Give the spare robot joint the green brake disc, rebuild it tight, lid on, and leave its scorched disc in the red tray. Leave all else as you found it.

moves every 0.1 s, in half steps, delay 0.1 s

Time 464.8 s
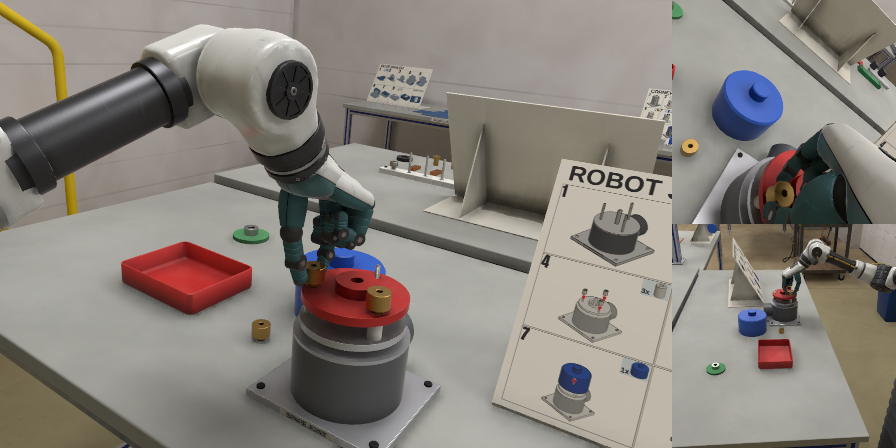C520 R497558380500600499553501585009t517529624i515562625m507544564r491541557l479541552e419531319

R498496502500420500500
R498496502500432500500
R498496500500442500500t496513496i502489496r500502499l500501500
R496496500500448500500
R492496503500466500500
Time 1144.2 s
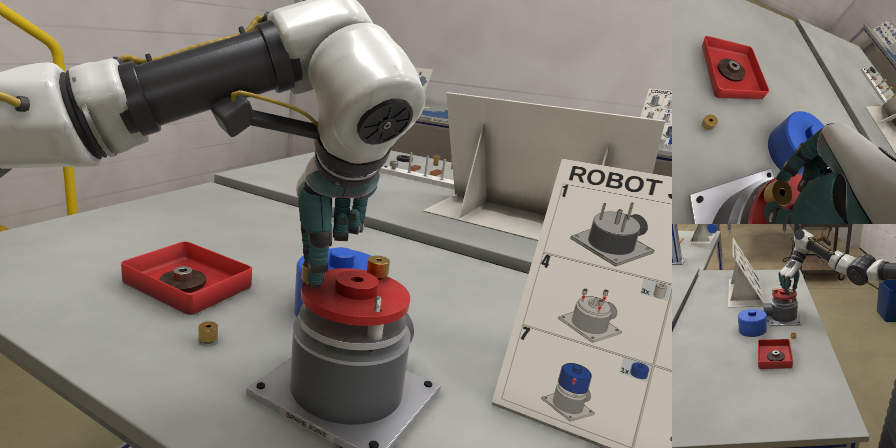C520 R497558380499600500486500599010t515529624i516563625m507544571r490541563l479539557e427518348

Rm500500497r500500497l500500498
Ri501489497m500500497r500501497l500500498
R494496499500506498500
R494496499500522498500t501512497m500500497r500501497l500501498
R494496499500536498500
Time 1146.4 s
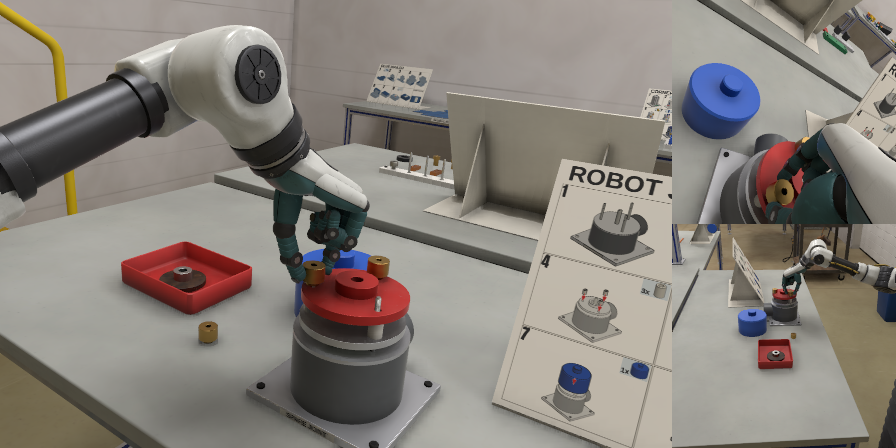C520 R497558380500600500579500561011t514529624i515566626m507545563r490543556l478542551e417532317

Ri500503500
Rm500499504r500498504l501498502
Rt501498501m500498507l500499503
Rm499498508r500498507l501498506
R498498500m499500506l500499504
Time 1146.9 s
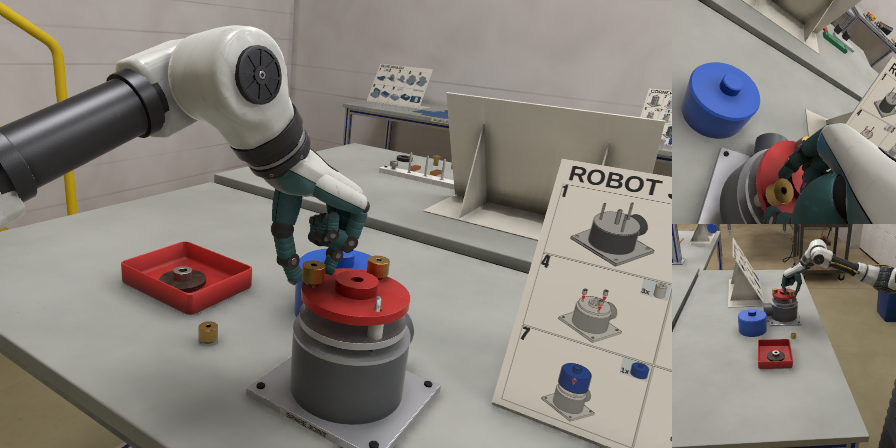C520 R497558380500600500579500561017t514525624i515570626m507544567r490541559l479541553e417532317

R498498498498476500500r500499504
R498496498498442502500m500500502l500500502
R500494498500418500500m500500502r500500502
R498496500502412500500r500500502l500499503
R496496502500414500500
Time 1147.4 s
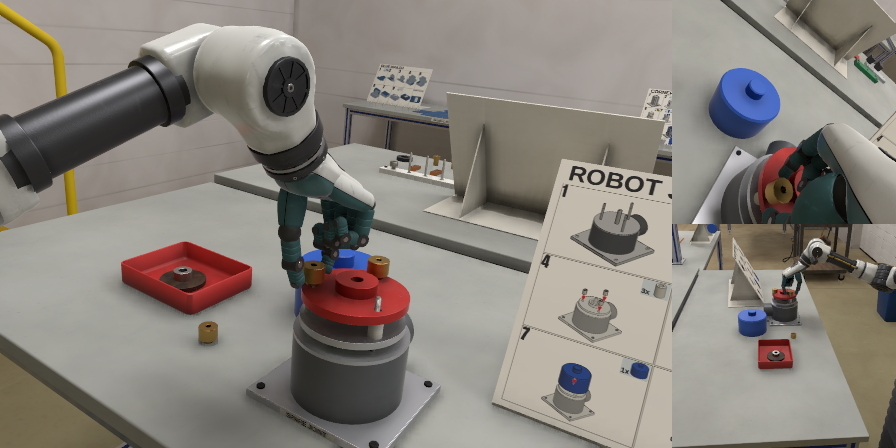C520 R497558379499600499556501583018t515524625i515570626m506543573r490540564l479540558e419530320

R494496505500428500500
R494496505500444500500
R496496498500454498500
R496494498500456498500
R494494499500464500500
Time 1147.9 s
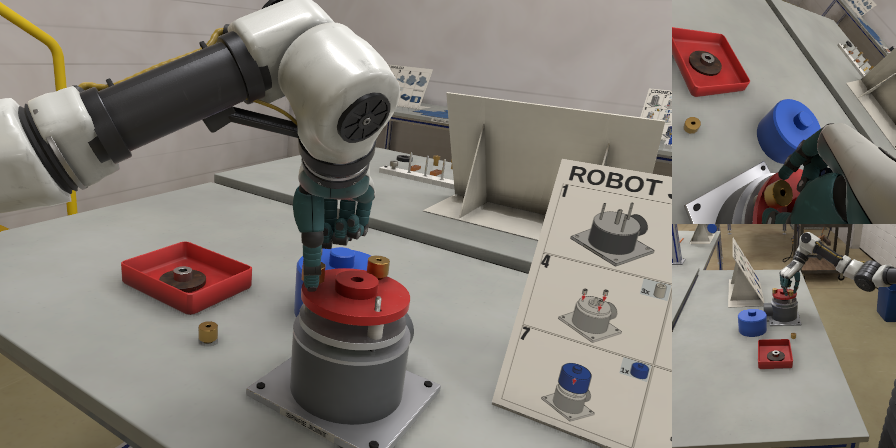C520 R497558380499600500502500600018t515524625i515570626m506543574r490540566l478539560e424525340

hold
hold
R494496497498500498500
hold
Rt500506500i500494500
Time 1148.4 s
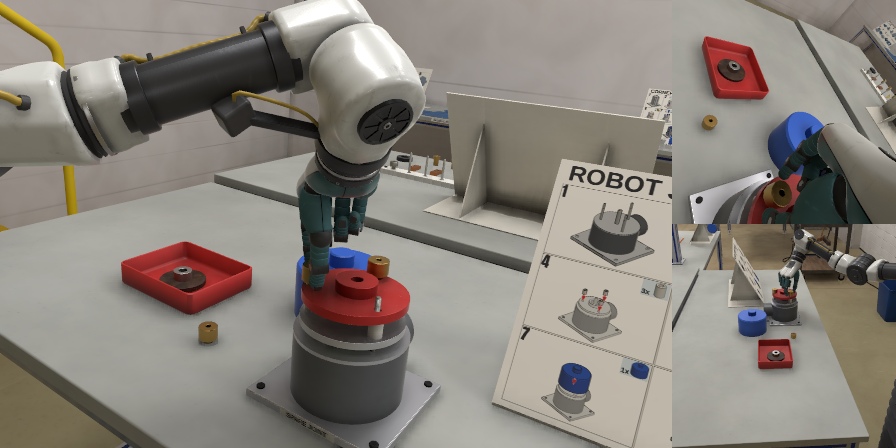C520 R497558380499600500485500599018t515524625i515570626m506543574r490540566l478539560e427517348

hold
Rt500506500i500494500
Rt500504499i500497499
Rt501508498i501493498m500501498r500501498l501501498
Rt501513496i502488496m500500497r500500497
Rt501514496i502487496m500500497l501500497
Rt501515496i502486496m500500497r500500497l500500497
R494496501500504500500m500500497r500500497
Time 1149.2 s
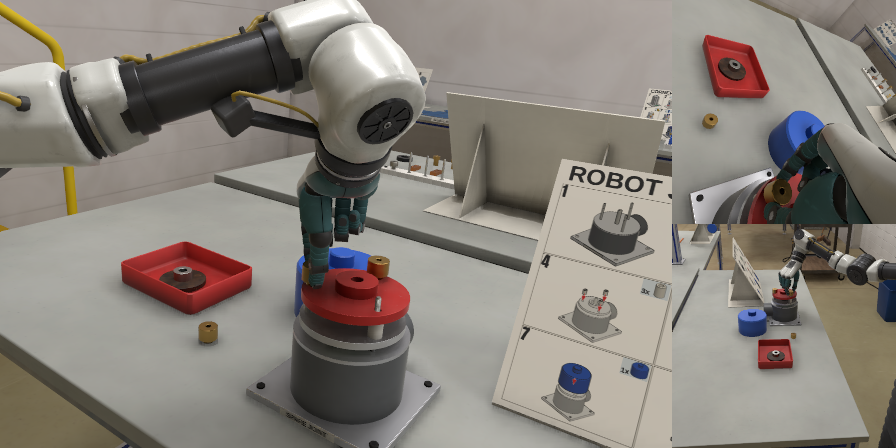C520 R497558379500600499486501599010t515529624i516564625m506543571r490540563l479539558e427518348

R494496499500518500500m500500497r500500497l500500498
R494496499500534498500m500500497r500500497l500501498
R494496499500544498500
R494496499502546500500i501488496m500500497r500501497l500501498
R496496498502556500500
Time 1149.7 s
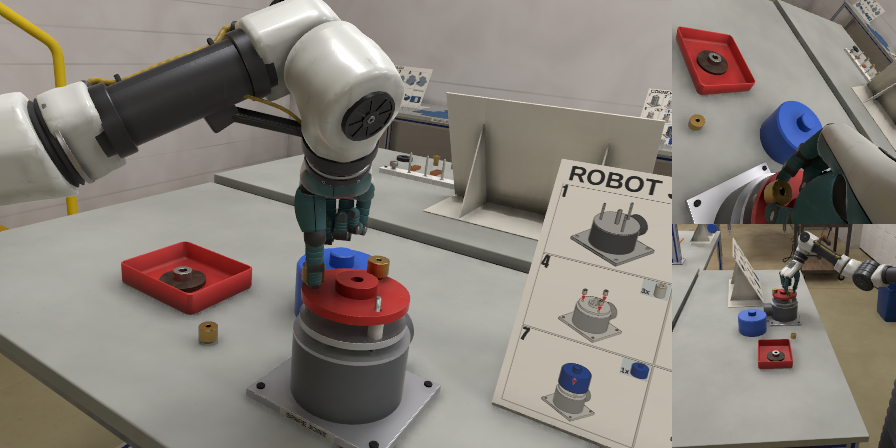C520 R497558380500600499505501600009t513529624i516563625m506544567r491540559l479540554e424526338

R496494498500570500500t504515496m500500497l500501498
R496494498500582500500m500501498r499501499
R496494500502588500500
R496494500502588500500
R496494500502560500500t504513496i502487496r500501499
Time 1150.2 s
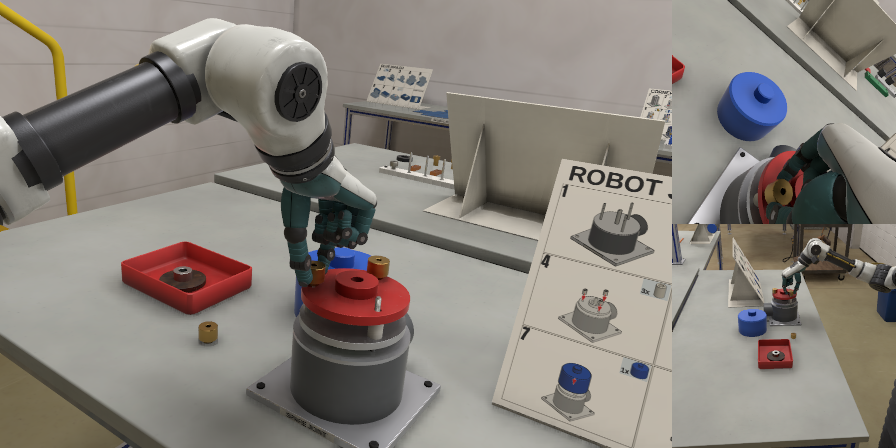C520 R498558380499600499561501579009t513530624i515564625m506544563r490542557l478541552e418530320

hold
R498494500500506500500
hold
hold
Rt502508498i501493498
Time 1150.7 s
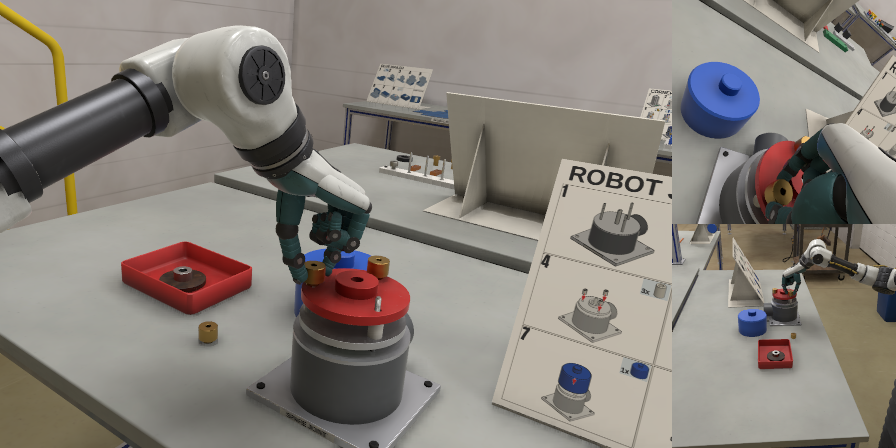C520 R498558380499600500580501560009t514530624i515563625m506545563r490542556l478541551e417533318

Rt500501500i500499500
Rt500498500i500502500
Rt500496500i500504500
Rt500496500i500504500
hold
Rt501498500i500502500m500499505r500500503l500499502
Rm500500506r500499504l500498506
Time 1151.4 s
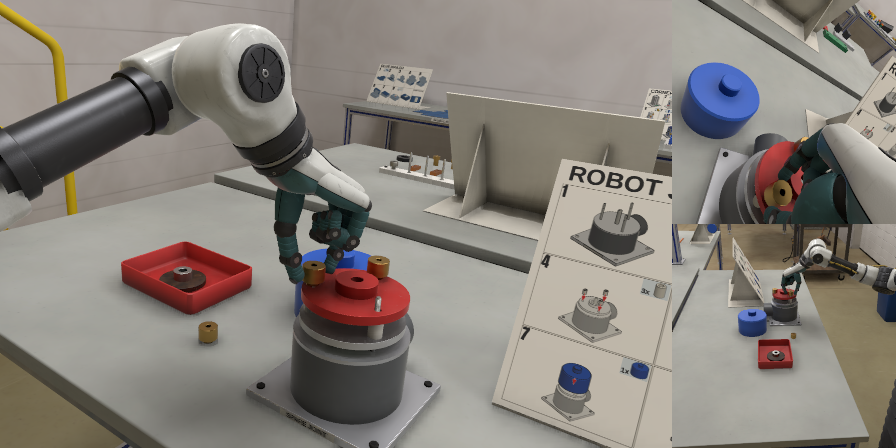C520 R498557380499600500580501561016t514525624i515568625m506545563r490542556l478541551e417532319

Rt501499500i500501500m500500506r500500505
Rm500500502r500499504l500500502
Rm500500502r500500504l501500502
R496498498m500500502r500500502
R496498498500484500500r500500502l500500502
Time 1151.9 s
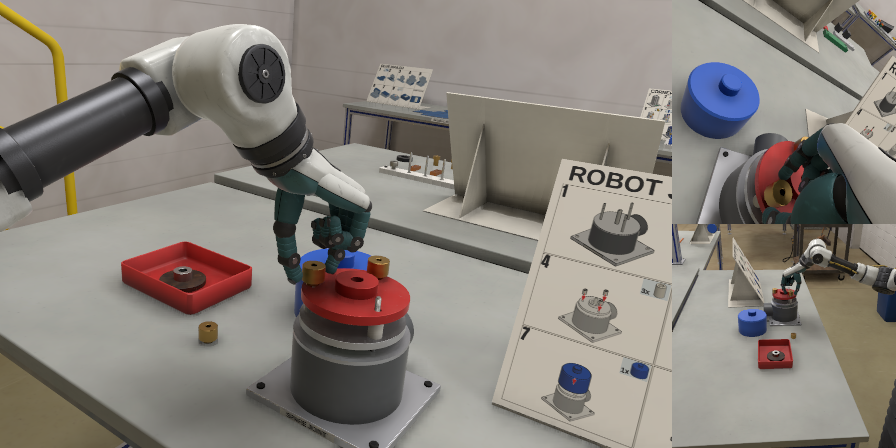C520 R498557380499600500580501560018t515524624i515570625m506544569r490541562l478540557e417532319

R496498498500452500500m500500502r500500502l500500502
R498496498500426500500m500500502
R500494498500414500500m500500502r500499501
R498494500500410500500m500500502r500499501
R496496502502424498500
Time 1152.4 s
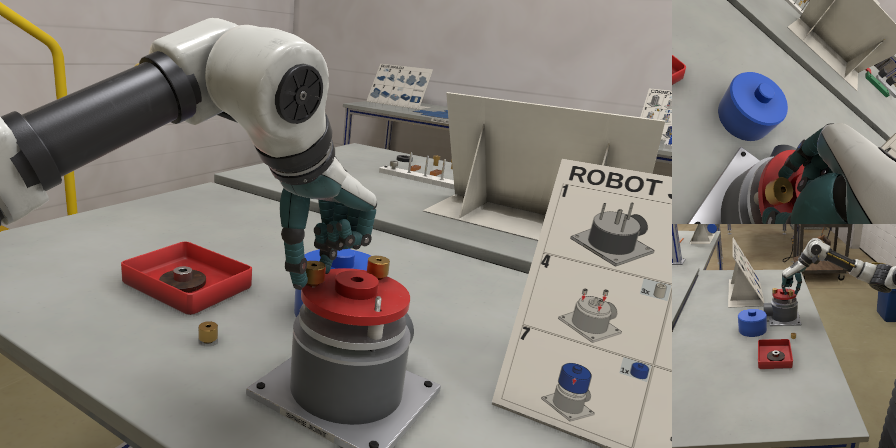C520 R497558379499600499548501588018t515524624i515570625m507544572r490541565l478540560e420530323

R494496505502440498500
R494496501500452498500
R496494498498456500500
R496496498498460500500
R492496501500474500500
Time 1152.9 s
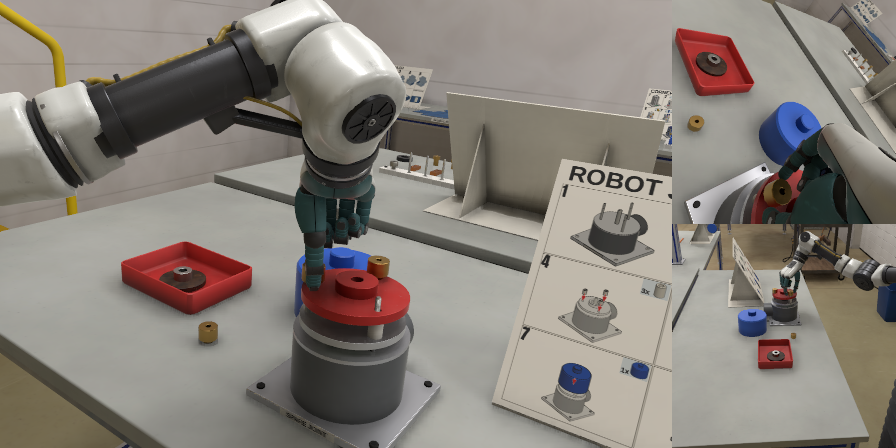C520 R498558379500600500497500600018t515524624i515570625m507544574r490540566l478540560e425523342

R492496501
hold
hold
Rt500501500i500499500
Rt500505500i500495500
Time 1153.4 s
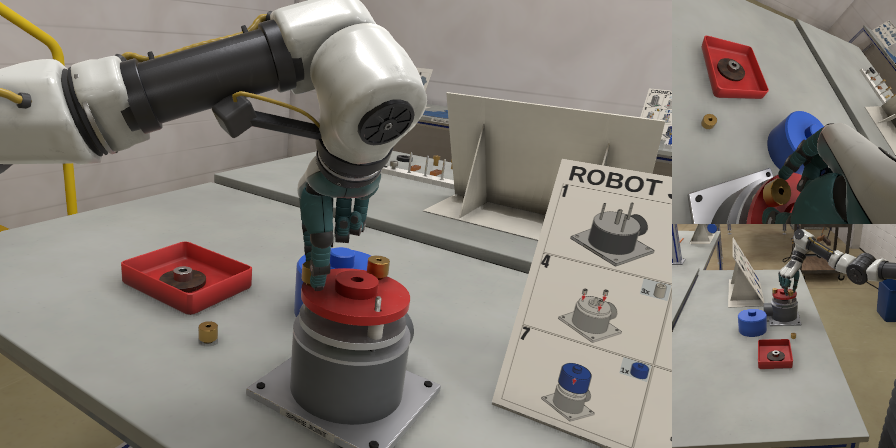C520 R497558379500600500486500599018t515524624i515570625m507544574r490540566l478540560e427517349

hold
Rt500505500i500495500
Rt500502499i500498499
Rt501506498i501495498m500500499r500500499l500500499
Rt501507498i501494498m500500497r500500497l501500497
Rt500505499i500495499
R492494499t500505499m500500497r500500497
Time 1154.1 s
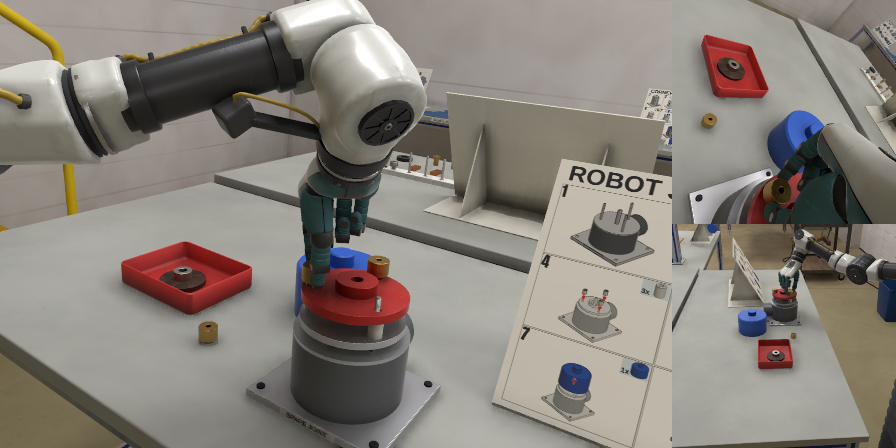C520 R498558379500600500486500599011t515529624i516565625m507544573r490540565l479540559e427517349

Rt500506499m500500497r500500497l500500498
Rt501507499i501494499m500500497l500500498
R494494499500510500500m500500497r500500497l500500498
R494494499500528500500t501507498i501493498m500500497r500500497l500501498
R494496497500540498500t501509498i501493498m500500497l500501498
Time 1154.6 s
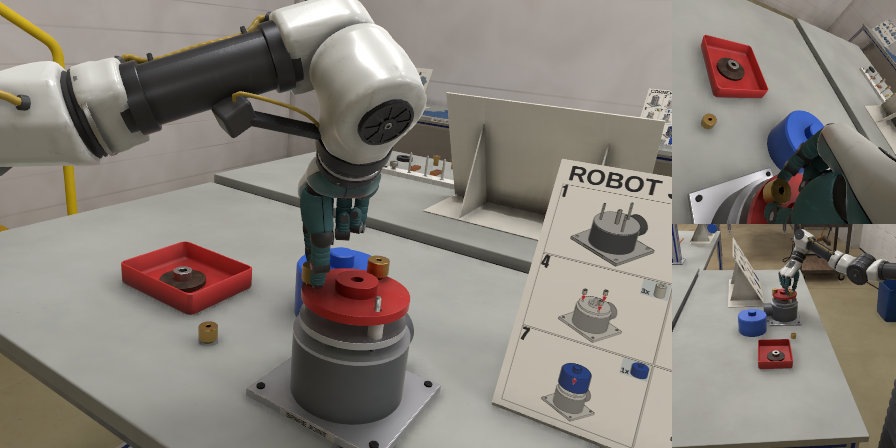C520 R498558380499600500488500599011t515529624i515564625m507544568r490540560l479540555e426518348

R492496497500544500500i501493498m500500497r500501498l500501498
R494496499500546500500t502510498i501490498l500501498
R496496498500560500500t504511497i502488497m500501498r500501498
R496496498500576500500t504512497i502487497r499501499
R494496499502586500500t504514496i502487496r499501499
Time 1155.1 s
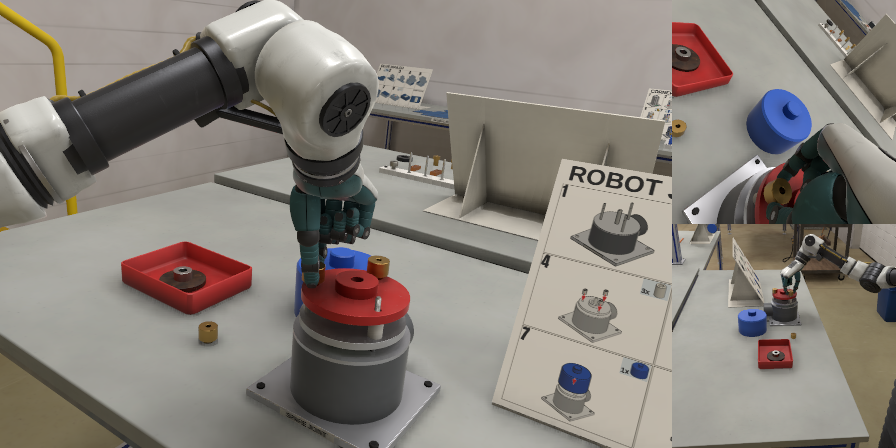C520 R498558379500600499527501596009t514530624i515564625m507544564r490541557l478541552e422529329

R494496501502590500500i502486496r499501499l500500499
R496496500500576498500t503512497r500501499
R496496500500546498500i502486496r500501499
hold
R498496498
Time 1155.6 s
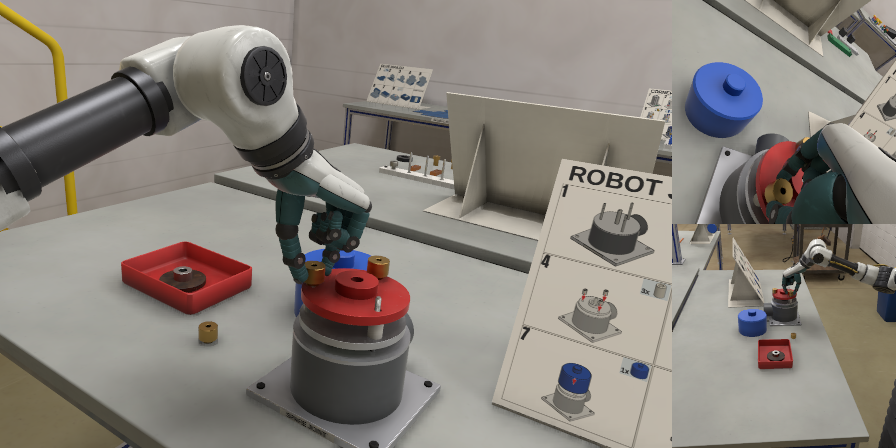C520 R498558380500600500579500562009t514531624i516564625m507545563r490542556l478541551e417532318

hold
Rt504510497i502488496
Rt501504499i500495499
Rt500499500i500501500
Rt500497500i500503500
Rt500496500i500505500
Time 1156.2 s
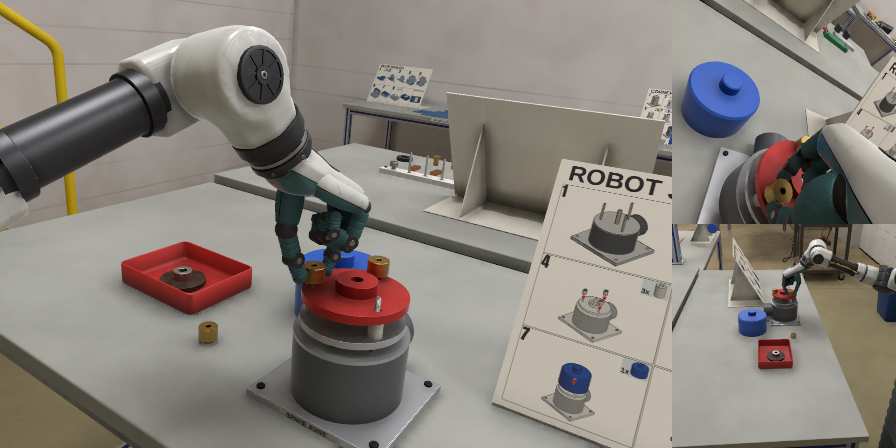C520 R498558380500600500579500561010t514530624i515565626m507545563r490543556l478541551e417532318

Rt500494500i500505500m500499504r500500503l500499503
Rt501496500i500503500m500498507r500499504
Rm500498508r500498507l501498506
Rt501499500m499500506l501499504
Rm499501504r500500504
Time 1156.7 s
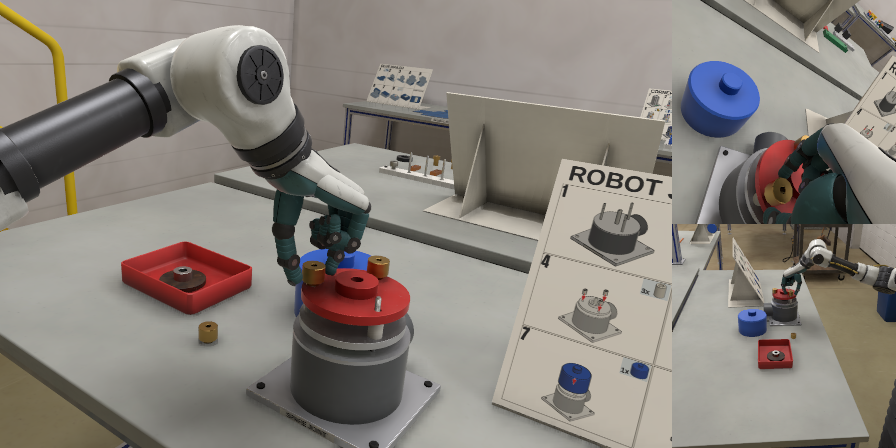C520 R498558380500600500580500561017t515524624i516570625m507543569r490541560l478540554e417532318

R496496500500498500500m500500502r500500502l500500502
R496498500500472500500m500500502r500500502
R496496500500440500500i499499500l500500502
R498496498500418500500r500500502
R498496498500412500500
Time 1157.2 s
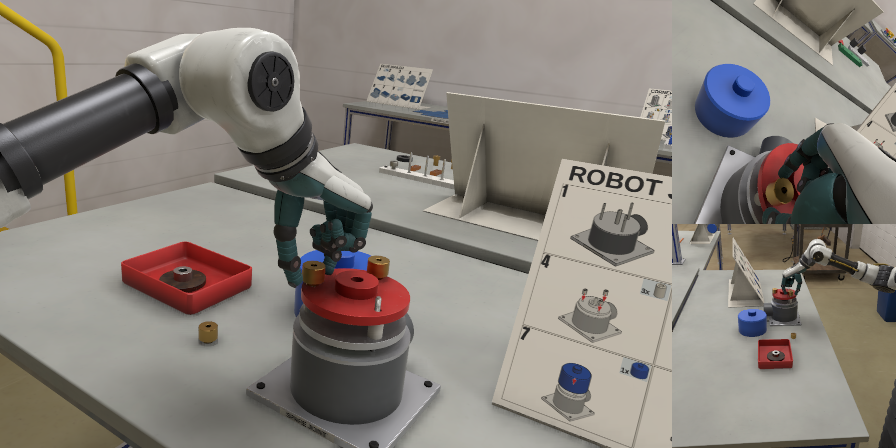C520 R497558379500600499567501574018t515524624i515571625m506543574r490541565l478539558e418531318

R498498500500416500500
R496496502502430500500
R496496502500444500500
R496494498500454498500
R494494501500456500500
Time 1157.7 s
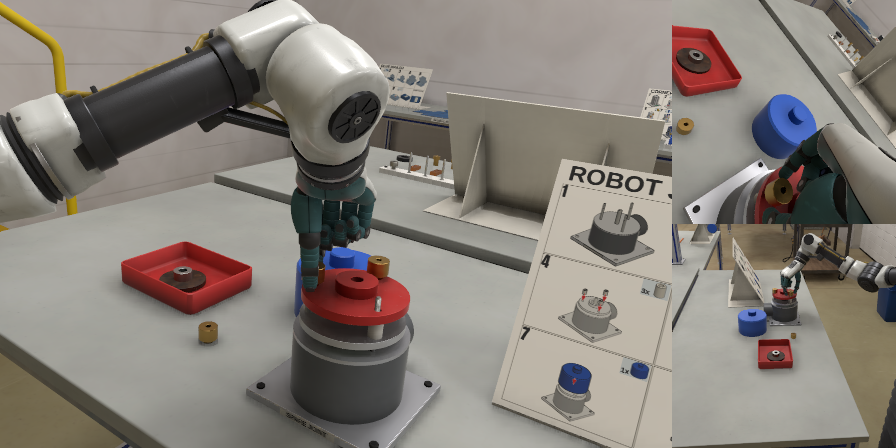C520 R497558379500600500509500600018t515524624i515570626m506543574r490541566l478539559e424526336

R494496499500466500500
R492496503498482500500
hold
hold
hold
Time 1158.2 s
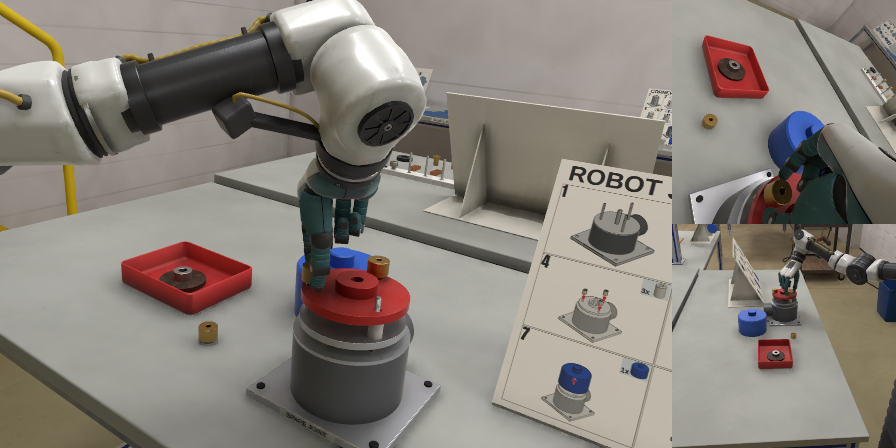C520 R497558380499600499486500599018t515524624i515570626m506543574r490541566l478539559e427517349

hold
Rt500504500i500494500
hold
Ri500494500
Rt500503501
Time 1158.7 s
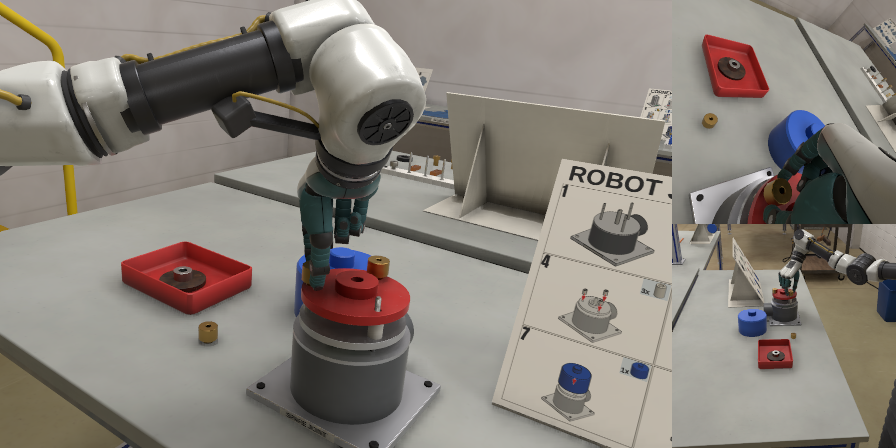C520 R497558379500600499486501599012t515527624i515565626m506543574r490541566l478539559e427517349

Rt500501500
Rt500503499i501494498m500500499r500500499
Rt500505498i501492498m500500497r500500497l501500498
hold
Rt500506499i501492498m500500497r500500497l501500497
Rm500500497r500500497
Ri501492498m500500497l500500498
Rt501507499m500500497r500500497l500500498
R494494497500504500500t501507498m500500497l500500498
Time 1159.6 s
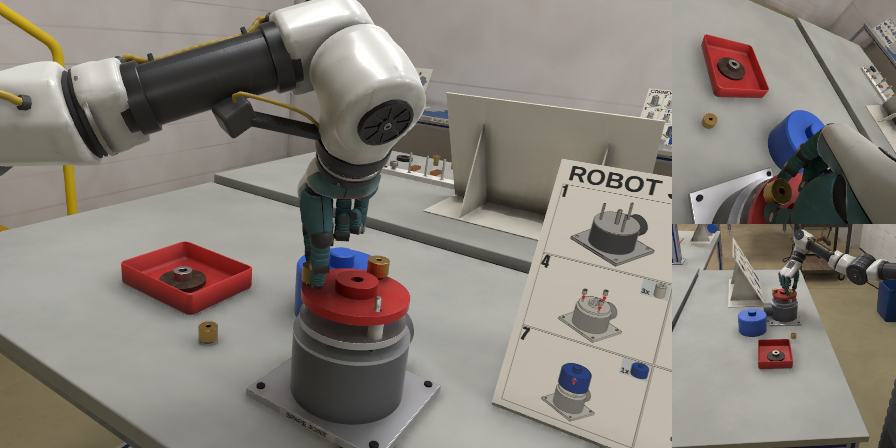C520 R497558380500600499486501599010t515528624i515564625m506543569r490541561l479540555e427517349

R494494497500520498500i502491498m500500497r500501497l500501498
R494496497500536498500t501507498m500500497l500501498
R492496497500542500500t501509498i502489497r500501498
R494494497502546500500t501510498i501487496m500501498r500501498l500501498
R496496496500558500500t501510498i501486496
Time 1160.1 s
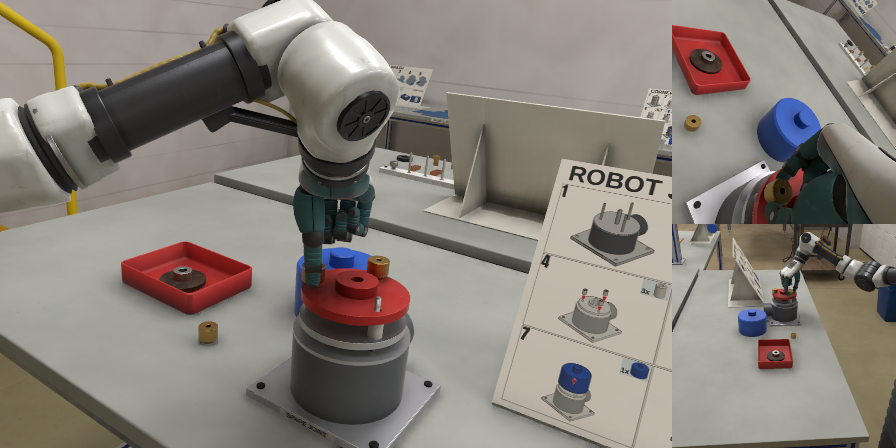C520 R497558379500600499509501600009t515530624i516564626m506544565r490542558l479541552e424526338

R496496496500574500500t502511497i502484495l500501499
R496496498500586500500i502485495m500501499r500501499
R496496498502590498500t502509498i502486496
R496496498502584498500t502508498i502487496
R496496498502556498500
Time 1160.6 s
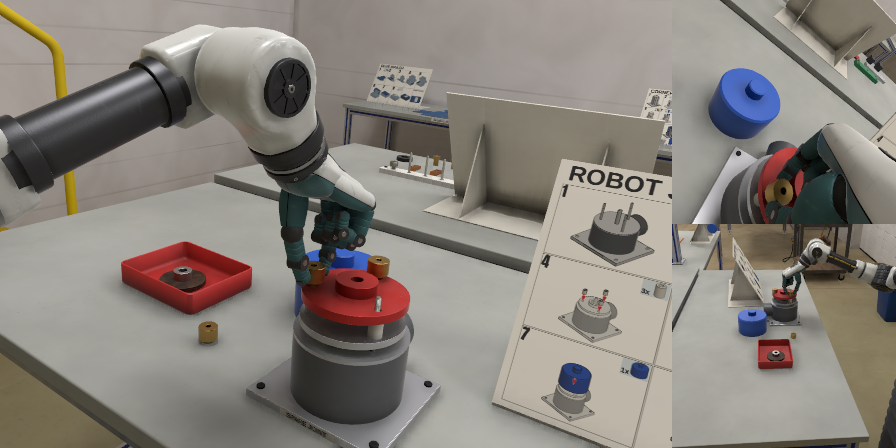C520 R498558380499600499568501573009t514531624i515564626m507545563r490543556l478542551e418530319

R496496500500524500500t502507498i502488496
Rt503506499i502489497
hold
Rt503510497i502485495
Rt501505499i501492498
Rt499500500i499500500
Rt499497500i500502500
Rt500496500i500504500
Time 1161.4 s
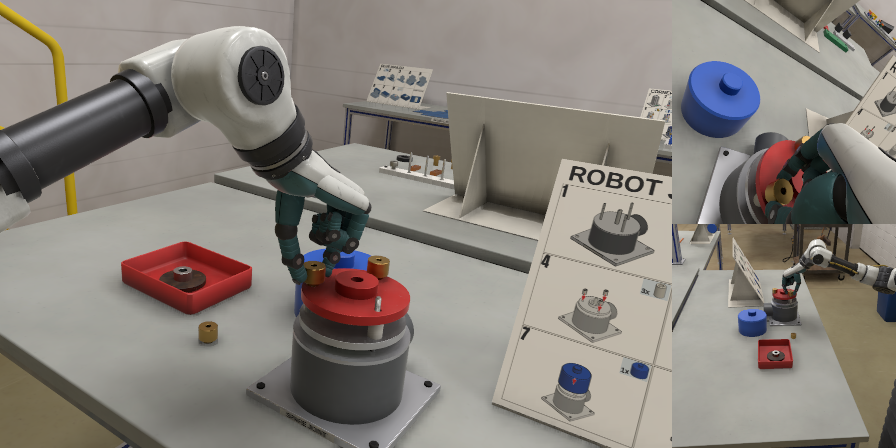C520 R498558380499600500579501561010t515530624i515565626m507545563r490543556l478542551e417532318

R498496498t500494500i500505500m500500502r500499502l500499501
Rt501496500i500505499m500499507r500498504l500500503
Ri500502499m500498507r500499503l500499503
Rm500499508r500499506l501498506
Ri500499500
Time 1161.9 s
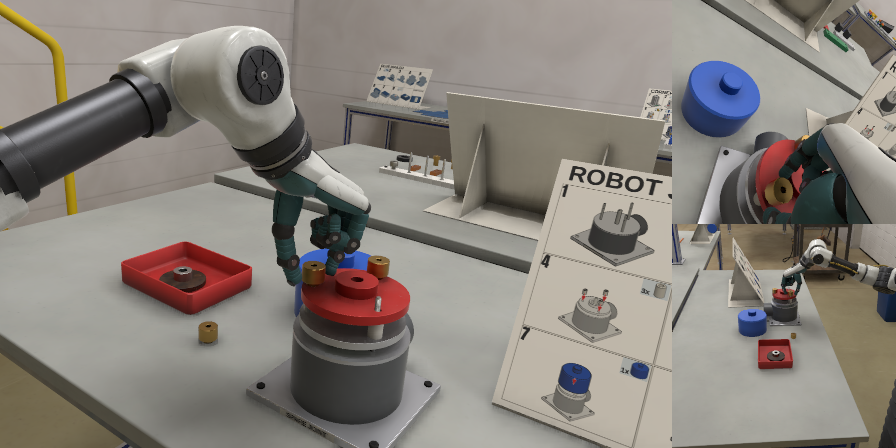C520 R498558380499600500580501561018t515524624i515571625m507544569r490541559l478541553e417532318

Rm500500502r500499505l500500503
R498496500500482500500m500500502l500500502
R496496500500450500500r500500502
R498496498500422500500
R498496498500412500500
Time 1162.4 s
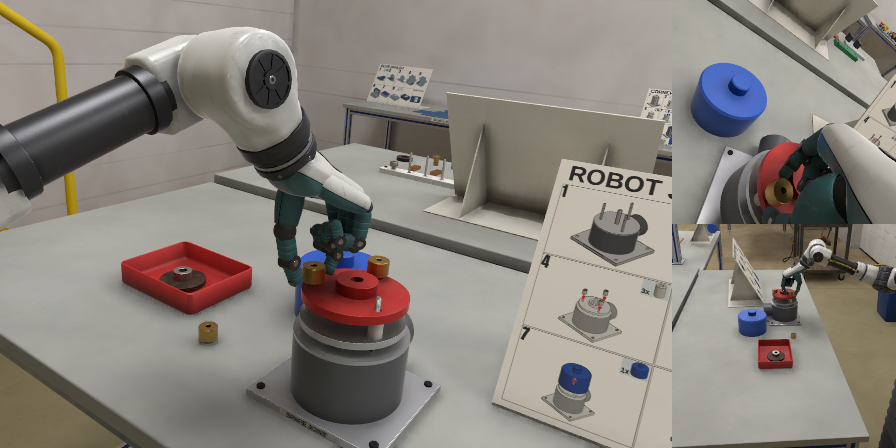C520 R497558380499600499570501571018t515524624i515570625m507543574r490540565l479539559e417531318

R498496500502412500500
R496496502502424500500
R494494503500442500500
R494496501498454498500
R496494498500456498500
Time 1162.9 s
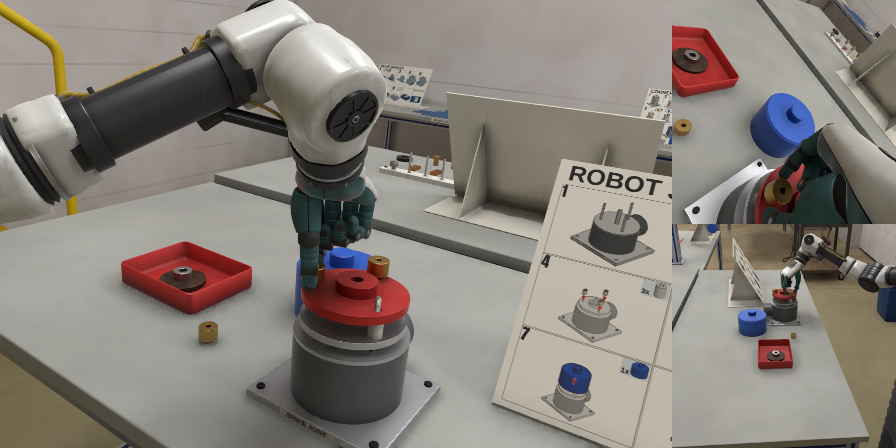C520 R497558379499600500512500599018t515524624i515570625m507543574r490540566l479539559e423527335

R496496498500462500500
R494494501500476500500
R492496501
hold
hold
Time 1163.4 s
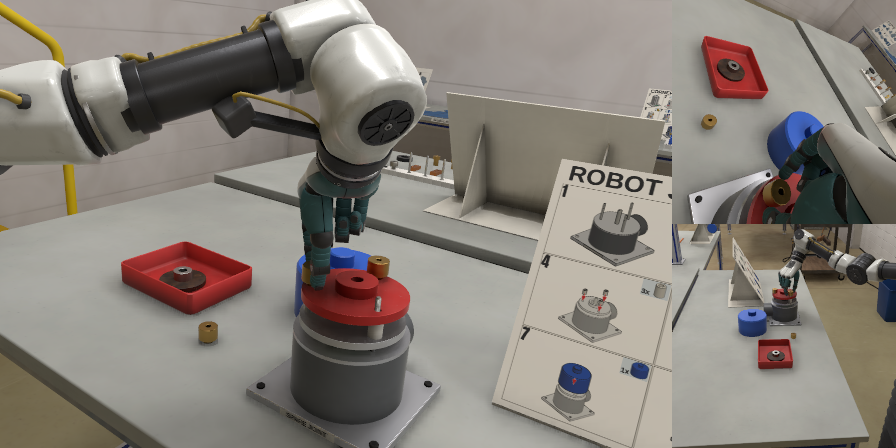C520 R497558380500600500486500599018t515524624i515570625m507543574r490540566l479539559e427517348

hold
hold
Rt500504500i500496500
hold
hold
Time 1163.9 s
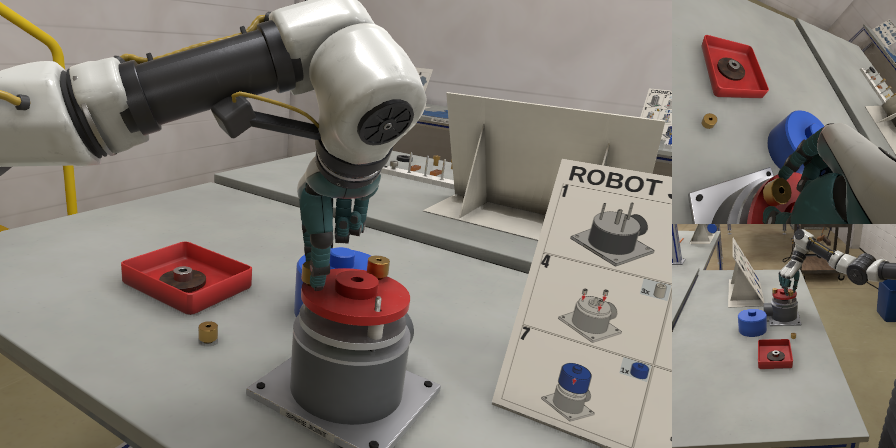C520 R497558379500600500486500599015t515526624i515569625m507543574r490540566l479539559e427517348

Rt500503500i500496500
Rt500501500i500498500
Rt500503499i500496499m500500499
Rt501508498i501492498m500500497r500500497l500500498
Rt501506498i501494498l501500497
Rt500507499i501494499m500500497
Ri501493499m500500497r500500497l501501498
Rt500507499m500500497l500500498
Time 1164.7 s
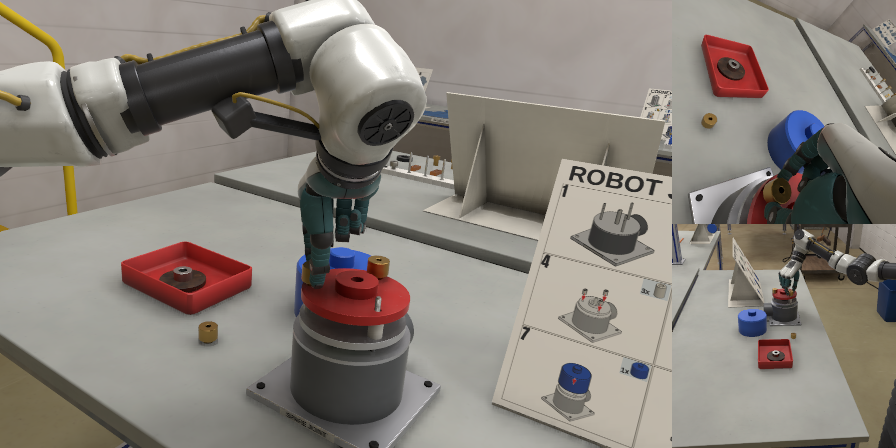C520 R498558379500600500486500599010t515529624i515565625m507543571r490540563l479539556e427517348

Rt501508498i501492498m500500497r500500497l500500498
R494496499500506500500t501510498i501491498m500500497r500500497l500500498
R494496499500520500500m500500497l500501498
R494496499500536500500i502490498m500500497r499501497l500501498
R492498499500544500500t501511497i502490497m500500497l500501498
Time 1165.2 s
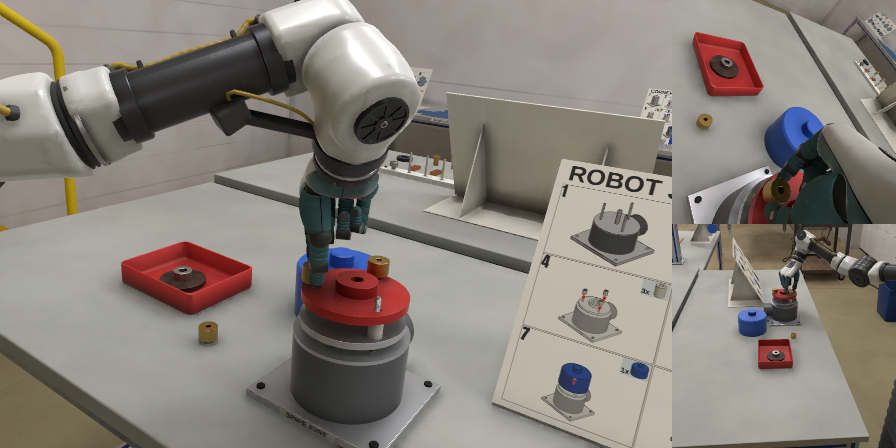C520 R498558379500600499494501600009t515530624i515564625m507544566r491540559l479540553e426520346

R494498499500544500500t502512497i502489497m500501498
R494496499500556500500t503513497i501487496r500501499l500501499
R496496498500572500500t504513496m500501499
R496496498500584498500i501486496r500501499
R496496500500588498500i502487496r500501499
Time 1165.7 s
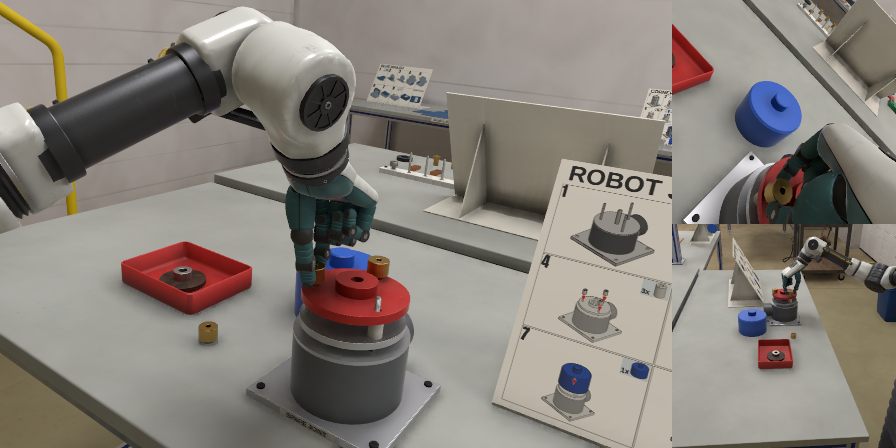C520 R497558379499600499543501590009t514531624i515564625m507545563r490542557l478542551e421529326

R496496500502584500500t503512497
R496494500502558500500
hold
hold
hold
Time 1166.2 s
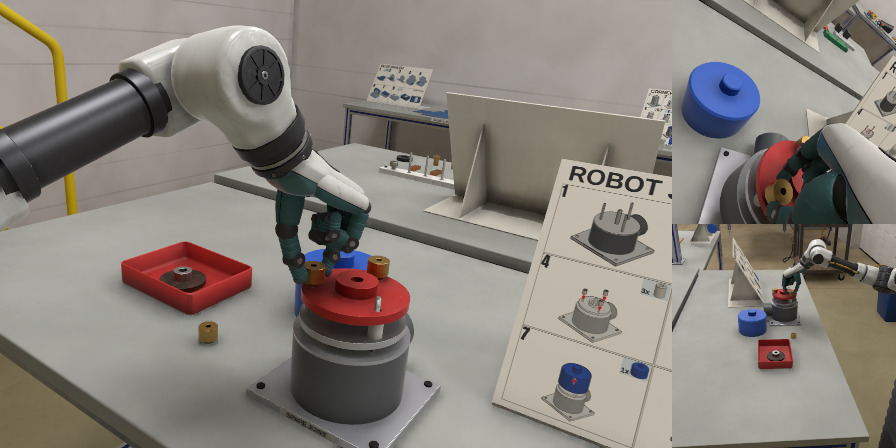C520 R498558380499600500580501561009t514531624i515564625m507545563r490542556l478542551e417532318

Rt502506498i501494498
Rt499500500i499500500
Rt500498500i500502500
Rt500496500i500504500
Rt501494500i500505500m500500502r500499502l500499501
Rt501495500m500499507r500497503l500500503
Rt501497500i500502500m500498508r500498506l500499503
Rt501499500m499499507r500499504l501497504
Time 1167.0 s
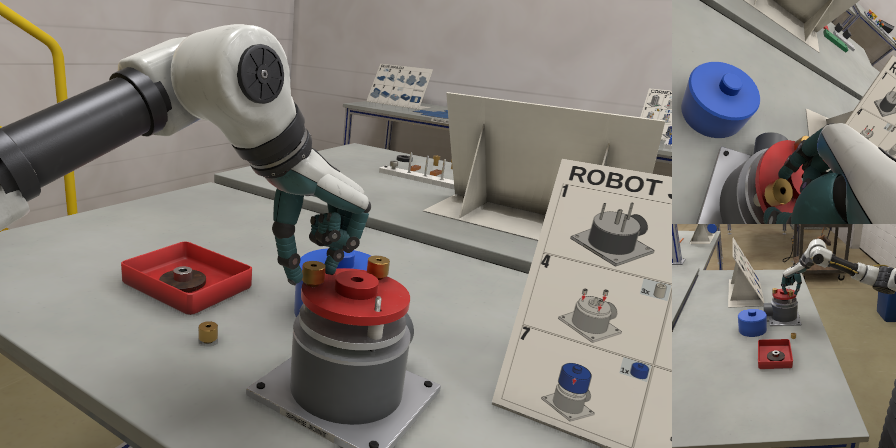C520 R498558380499600500580501561018t514524624i515570626m507544567r490540558l478541553e417532318

Rm499500505r500500503l501498505
Rm500500502r500500502
R498498500500482500500i500499500m500500502r500500502
R498498500500450500500r500500502l500500502
R498496498500422500500r500500502
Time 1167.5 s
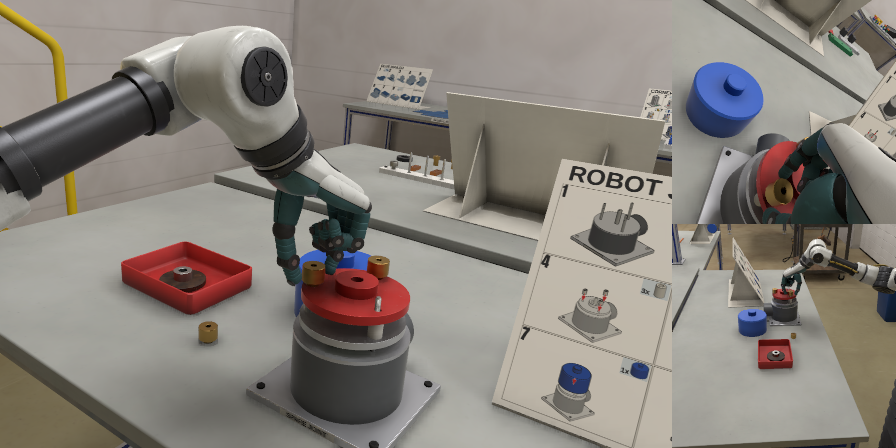C520 R497558380499600500574501567018t515524624i515570626m506543573r490540563l479539558e417532318

R498494498500412500500r500500502
R496496498500412500500
R494496503502426500500
R494496503502440498500
R496496498500450498500
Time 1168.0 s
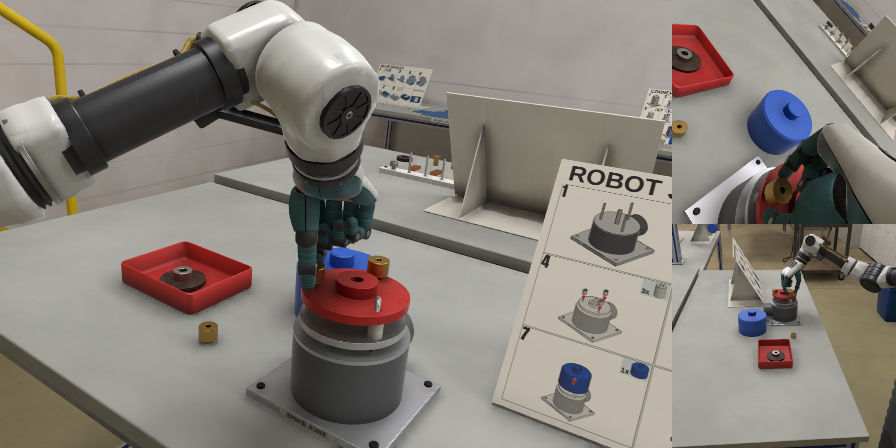C520 R497558379499600500516500599018t515524624i515570626m506543574r490540566l479539560e422528331

R496496496498452498500
R494496499498462500500
R492496503500480500500
hold
hold
